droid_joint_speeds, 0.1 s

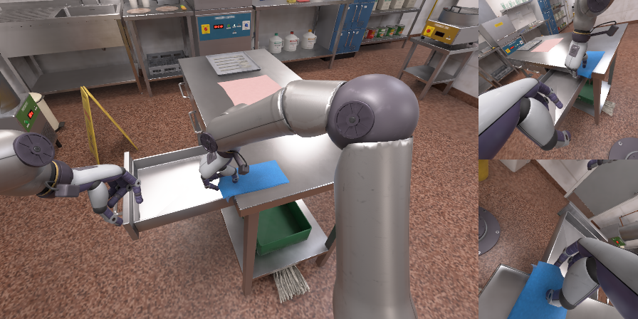R joints -20 29 108 -19 32 -48, 505 -143 906, 14 -37 -92, 27 91 -33, 21, tips 16 21 137, 25 81 138, 5 36 99, -11 31 89. L joints -21 10 113 2 34 -14, 420 109 1008, -19 -16 -97, -82 57 7, 24, tips 16 -20 137, 25 -83 138, 5 -36 98, -11 -31 88. Camera 48 -28 1449, 68 -24 -69, -34 -94 0

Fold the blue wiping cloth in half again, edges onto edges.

[0.02, 0.00, 0.04, -0.01, -0.04, -0.01, 0.75, 0.010, -0.020, 0.000, 0.010, 0.010, 0.000, 0.000, 0.000, 0.000, 0.000, 0.000, 0.000, 0.00, 0.00, 0.00, 0.00, 0.00, 0.00, 0.78, 0.000, 0.000, 0.000, 0.000, 0.000, 0.000, 0.000, 0.000, 0.000, 0.000, 0.000, 0.000]
